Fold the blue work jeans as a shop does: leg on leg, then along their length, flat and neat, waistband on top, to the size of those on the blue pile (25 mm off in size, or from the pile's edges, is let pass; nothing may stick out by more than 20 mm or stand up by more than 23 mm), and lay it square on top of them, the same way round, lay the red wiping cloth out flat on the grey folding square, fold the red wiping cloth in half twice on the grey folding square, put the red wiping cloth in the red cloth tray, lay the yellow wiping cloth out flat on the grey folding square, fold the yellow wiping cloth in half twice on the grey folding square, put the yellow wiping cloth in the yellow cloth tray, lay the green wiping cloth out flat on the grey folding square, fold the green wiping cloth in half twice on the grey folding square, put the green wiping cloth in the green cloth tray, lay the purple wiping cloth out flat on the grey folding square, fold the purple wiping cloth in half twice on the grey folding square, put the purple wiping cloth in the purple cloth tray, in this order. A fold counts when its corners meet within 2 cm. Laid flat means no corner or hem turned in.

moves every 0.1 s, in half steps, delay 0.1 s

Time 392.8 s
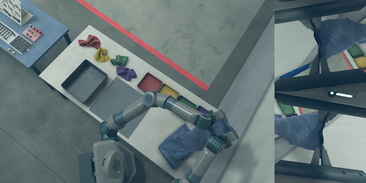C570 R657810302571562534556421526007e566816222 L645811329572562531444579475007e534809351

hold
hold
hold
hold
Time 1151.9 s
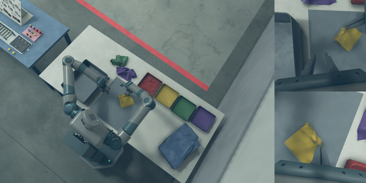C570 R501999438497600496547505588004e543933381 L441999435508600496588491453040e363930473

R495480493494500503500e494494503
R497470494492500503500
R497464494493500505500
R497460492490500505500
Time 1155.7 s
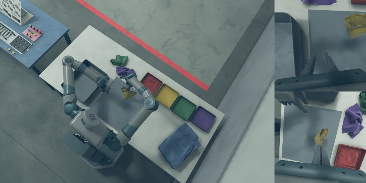C570 R499994435496600493556508582003e544901369 L441999435508600496588491453040e362930473

R527476524506536497500
R525480523506536497500
R526486521503536497500
R525488520503536497500e490494505
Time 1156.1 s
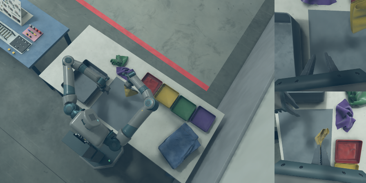C570 R503991439496600496571505570003e543899368 L442999435508600496588491453040e362930473

R525492520501538499500
R522492520503538500500
R524492519501540501500
R524494519500540500500
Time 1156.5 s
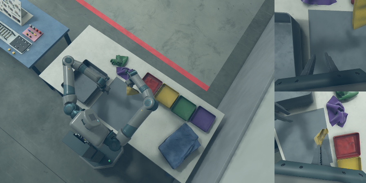C570 R507989442497600498583504555003e542898369 L442999435508600496588491453040e362930473

R525494520500540500500e491502510
R525496520500542500500
R524494519500542500500
R525496517500542500500
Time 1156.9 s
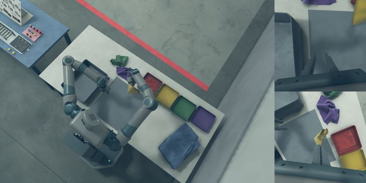C570 R511989446496600499593504536003e542898369 L442999435508600496588491453040e362930473

R526496519501542501500
R526496519501544501500e492504509
R526496519501544501500
R526496519500544500500
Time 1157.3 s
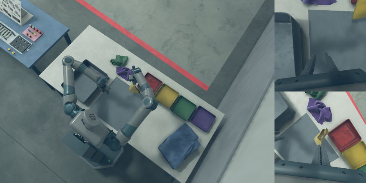C570 R515988449495600500599505513003e541898370 L442999435508600496588491453040e362930473

R525496520500544500500
R526498519500544500500
R526498519500544500500
R525498517501544501500
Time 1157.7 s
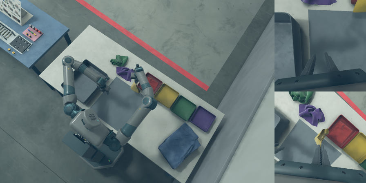C570 R518988452495600501599505489003e540899371 L441999435508600496588491453040e362930473

R523496516501542501500e505520510
R523496516501542501500
R526496516501544501500
R528498517504546501500
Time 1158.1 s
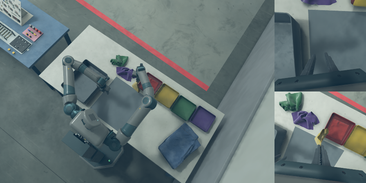C570 R522988455495600502594506467003e540900372 L442999435508600496588491453040e362930473

R528498517504548501500
R529498518504550501500
R531498517504552504500e509526505
R532498518504554504500
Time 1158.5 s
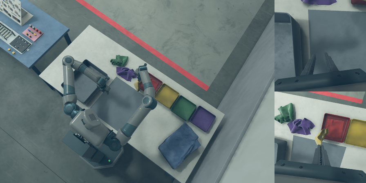C570 R526988459495600505583507444003e540901373 L442999435508600496588491453040e362930473

R533498517504554504500
R533498517504554501500
R531500517504552501500
R528500517504550501500
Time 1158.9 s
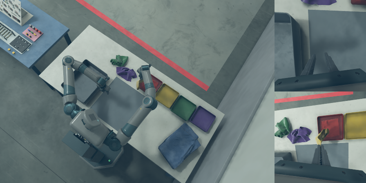C570 R531988462495600508563510423003e541904372 L442999435508600496588491453040e362930472

R526500516504548504500e506524508
R528498514503546503500
R526498513503542503500
R523498510504538501500
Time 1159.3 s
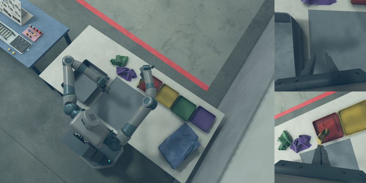C570 R536988465496599511540512409003e542905373 L441999435508600496588491453040e362930473

R519498509504532501500
R514498505503526500500
R512496505501520501500
R509498502501514501500
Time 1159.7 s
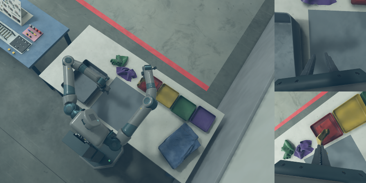C570 R539988467498599513523514404003e542906373 L442999435508600496588491453040e362930473

hold
R503498497
hold
hold
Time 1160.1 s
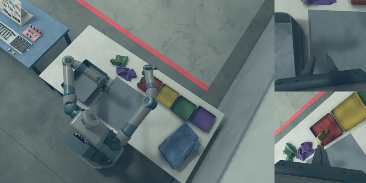C570 R540988468498599514517514402003e542906374 L442999435508600496588491453040e362930473

hold
hold
hold
hold
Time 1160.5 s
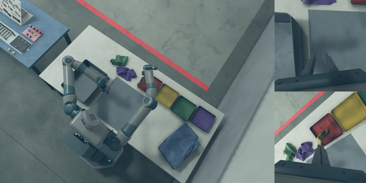C570 R540988467498599514517514402003e542906374 L442999435508600496588491453040e362930473

B501498500
B504490500
B509478500
B514465500
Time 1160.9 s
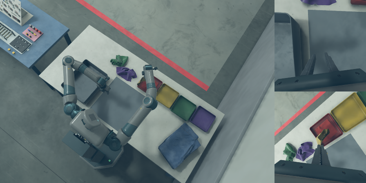C570 R541988467498599514517514402003e543906373 L442999435508600496588491453040e364930472

B518455500
B521447500
B523442500
B524439500
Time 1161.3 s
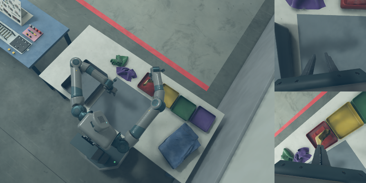C570 R560988462498599514517514402003e562907368 L462999430508600496588491453040e383930468

B524440501
B523444501
B521450500
B517458499
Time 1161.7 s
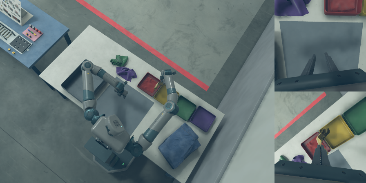C570 R586988456498599514517514402003e587906363 L487999423508600496588491454040e408930461

B512469500
B507481500
hold
hold
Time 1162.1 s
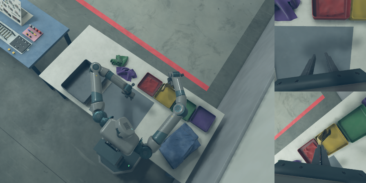C570 R601988452497599514517514402003e602906359 L503999420507600496588492453040e422930458

hold
hold
hold
hold
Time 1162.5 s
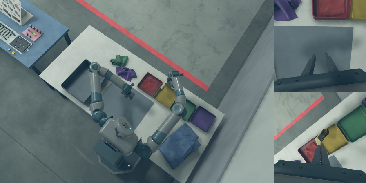C570 R599988453498599514517514402003e602906359 L501999420508600496588491453040e422930458

hold
hold
hold
hold
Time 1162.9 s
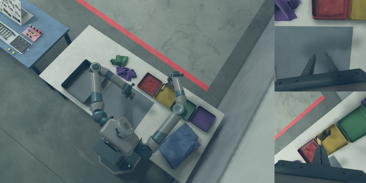C570 R600988453498599514517514402003e602906359 L502999420508600496588491453040e423930458

hold
hold
hold
hold
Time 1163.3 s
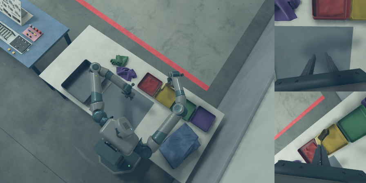C570 R600988453498599514517514402003e602906359 L502999420508600496588491453040e423930458

hold
hold
hold
hold
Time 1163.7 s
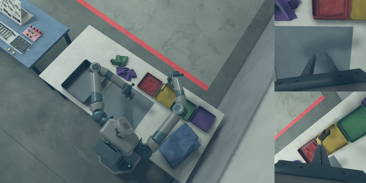C570 R600988453498599514517514402003e602906359 L502999420508600496588491453040e423930458

R501502496
R501508496503500500500
R501516496
R501522496504500501500
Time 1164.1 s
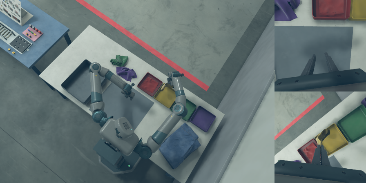C570 R600989453498599514517514402003e602906359 L502999420508600496588491453040e423930458

R504528496506500503500
R504532496507502501500
R504532496509502502500
R504530496507502501500
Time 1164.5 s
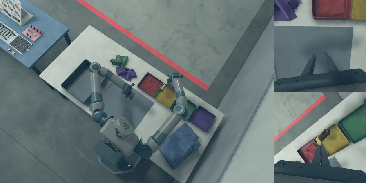C570 R601993453497599517517517403003e605908357 L502999420508600496588491453040e423930458

R504524496
R503518497504500501500
R503510497
hold
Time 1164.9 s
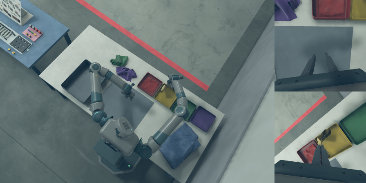C570 R601997452497598520516520403003e607910356 L502999420508600496588491453040e423930458

R501500496
hold
hold
hold
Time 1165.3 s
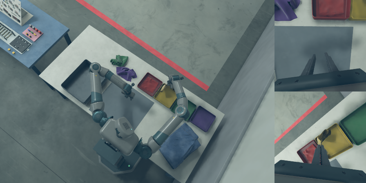C570 R601998452496598521516521404003e608910356 L502999420508600496588491453040e423930458

hold
hold
R501504496
R500510494503500500500
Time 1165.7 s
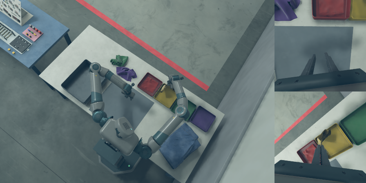C570 R601998452497598521516521404003e608910356 L502999420508600496588491453040e423930458

R500520492
R499526489506500500500
R501530487507500501500
R502528486
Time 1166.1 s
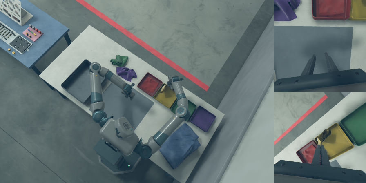C570 R601999452497597522516522404003e609911355 L502999420508600496588491453040e423930458

R503526481507500501500
R505524477e526522480
R503522470506500503500
R503520467506500503500
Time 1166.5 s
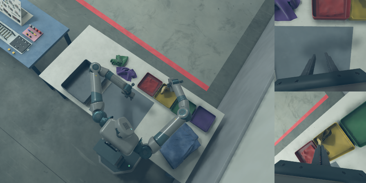C570 R602999449496597525516526405003e612913352 L502999420508600496588491453040e423930458

R504520463
R504522463504500501500
R505522464506500500500
R505524464507500501500e530516470
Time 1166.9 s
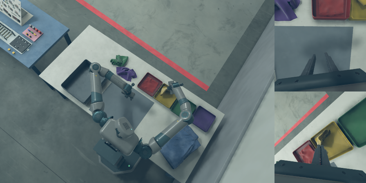C570 R602999444495596528516528405003e617914347 L502999420508600496588491453040e423930458

R506526467507500501500e534528466
R504528466507500501500
R504530469507500501500
R504530469507500501500
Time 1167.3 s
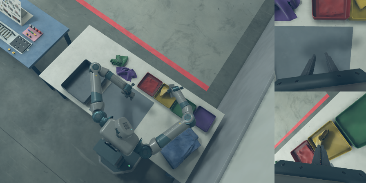C570 R603999439495595531516532406003e622916341 L502999420508600496588491453040e423930458

R504530471506500503500
R504530471507500504500
R504530471509500502500e526532472
R504532471e530542468
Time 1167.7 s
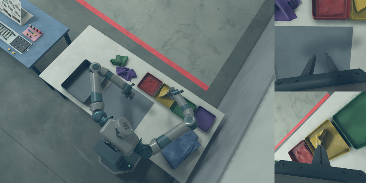C570 R604999435494594535515535408003e625918337 L502999420508600496588491453040e423930458

R503534470507500501500
R503534473507500501500
R500530476507500501500
R501522482
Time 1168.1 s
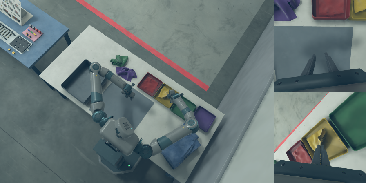C570 R605999431494592538515539409003e630923332 L502999420508600496588491453040e423930458

hold
hold
hold
hold
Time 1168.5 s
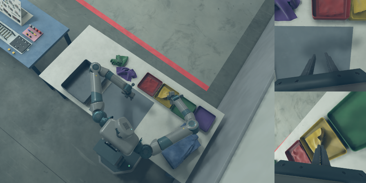C570 R605999430493591540515540410003e631925330 L502999420508600496588491453040e423930458

hold
R500504494
R501508490503500500500
R502518486
R503524481504500501500e512532484
R503530479504500501500e517544475
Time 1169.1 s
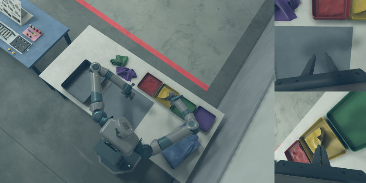C570 R605999429493591540515541410003e631926329 L502999420508600496588491453040e423930458

R503532476504500501500
R502532477504500501500
R502530480504500501500
R501528482506500500500
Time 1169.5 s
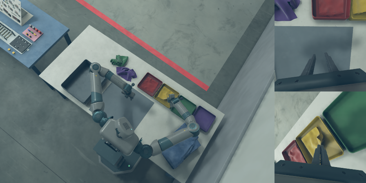C570 R606999425493590542515543411003e634932325 L502999420508600496588491453040e423930458

R501528484
R501526487506500500500
R501522487504500501500
R499518489504500501500
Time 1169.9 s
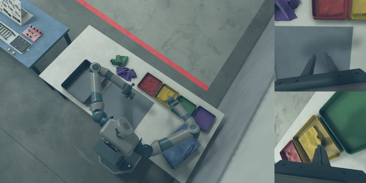C570 R606999423493589545515545412003e635935323 L502999420508600496588491453040e423930458

R500514492
hold
hold
hold
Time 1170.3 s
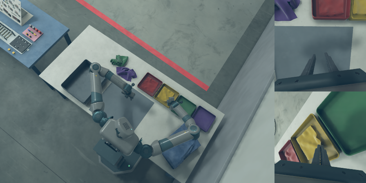C570 R606999422492588546515547413003e636938321 L502999420508600496588491453040e423930458

hold
hold
R500498497500500500504
R500498494500500500506
R501500493
